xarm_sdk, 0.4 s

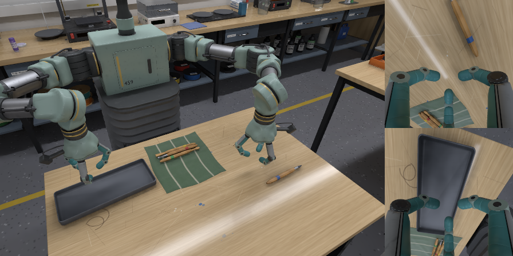R 430 -268 76, 0 0 -100, -97 26 0, 37, tips 0 -27 133, 23 13 133, -23 13 133. L 593 226 59, 0 0 -100, 100 1 0, 38, tips 0 28 132, 23 -13 133, -23 -14 132. Base. Camera 1013 -231 628, -70 37 -61, 47 88 0
right.set_servo_cartesian([430.0, -268.4, 76.0, 179.9, 0.2, -104.8])
right.set_gripper_position(224)
right.move_thumb(0.0, -27.2, 132.6)
right.move_index(23.2, 13.4, 132.6)
right.move_middle(-22.8, 13.1, 132.9)
left.set_servo_cartesian([592.7, 226.1, 58.8, -179.9, 0.2, 90.8])
left.set_gripper_position(227)
left.move_thumb(0.0, 27.5, 132.4)
left.move_index(22.8, -13.4, 132.7)
left.move_middle(-23.3, -13.7, 132.4)
base.move(0.0, 0.0, 0.0)

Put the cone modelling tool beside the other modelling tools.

right.set_servo_cartesian([429.9, -268.4, 76.1, 179.9, 0.2, -104.8])
right.move_thumb(0.0, -27.1, 132.6)
right.move_index(23.0, 13.1, 132.8)
right.move_middle(-23.0, 13.1, 132.9)
left.set_servo_cartesian([643.2, 271.4, 57.9, -180.1, 0.0, 91.6])
left.set_gripper_position(226)
left.move_thumb(0.0, 27.4, 132.4)
left.move_index(23.2, -13.0, 132.1)
left.move_middle(-22.9, -13.8, 132.3)
base.move(0.0, 0.1, 0.0)
